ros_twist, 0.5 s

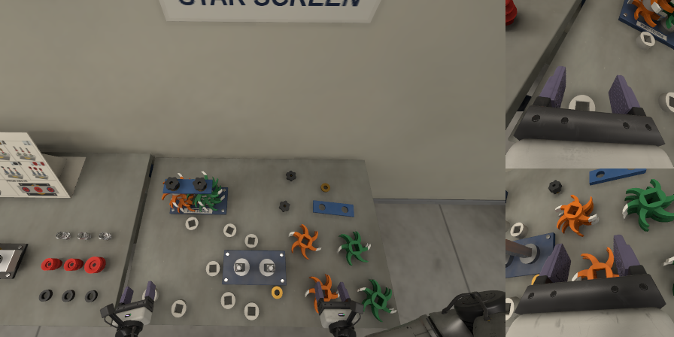R 149 -252 113, 87 2 -50, -1 -100 -7, 67. L 140 382 84, 86 16 -49, 22 -97 8, 67. Base. Head 0 66. Camera 219 0 918, 41 0 -91, 0 -100 0

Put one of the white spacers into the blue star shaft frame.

right_twist: {linear: {x: -0.041, y: 0.006, z: -0.016}, angular: {x: -0.11, y: -0.09, z: -0.04}}
right_gripper: {position: 0.067}
left_twist: {linear: {x: -0.056, y: -0.013, z: -0.008}, angular: {x: 0.14, y: -0.04, z: 0.02}}
left_gripper: {position: 0.067}
cmd_vel: {linear: {x: 0.000, y: 0.000}, angular: {z: 0.000}}
head: {pan: 0.00, tilt: 0.00}
